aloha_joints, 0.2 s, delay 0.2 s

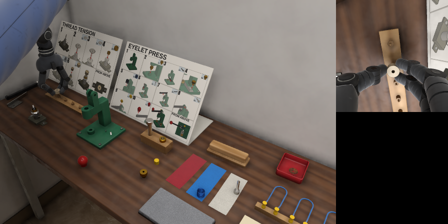R joints 110 -20 -121 77 -56 27 -160, 686 371 55, 0 0 -100, 99 -17 0, 14, tips 0 -20 176, 15 17 178, -15 16 178. Torso joints 633. Base. Camera 103 -750 763, 63 51 -58, 63 -78 0
[1.927, -0.353, -2.114, 1.339, -0.978, 0.464, -2.798, 0.09, 0.000, -0.020, 0.176, 0.015, 0.017, 0.178, -0.015, 0.016, 0.178, 0.633, 0.000, 0.000, 0.000]

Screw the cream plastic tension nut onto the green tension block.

[1.938, -0.351, -2.109, 1.338, -0.983, 0.476, -2.800, 0.00, 0.000, -0.014, 0.174, 0.015, 0.010, 0.176, -0.015, 0.012, 0.177, 0.633, 0.000, 0.000, 0.000]
